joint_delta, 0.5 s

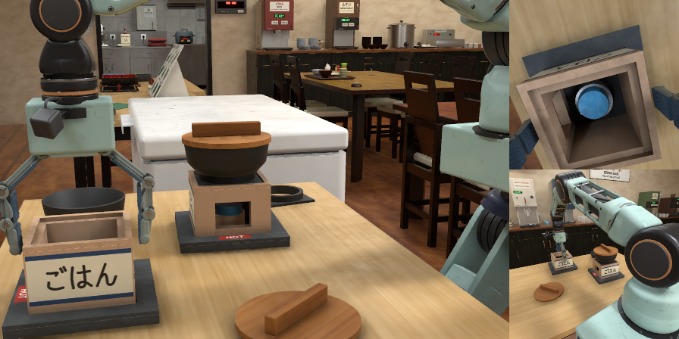R joints -3 61 -18 55 17 66 87, 686 -54 73, 0 0 -100, -99 17 0, 138. Torso joints 310. Base. Camera 773 691 332, -38 -90 -22, -92 39 -1

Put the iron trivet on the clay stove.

R499480497493496526502500 B500500500
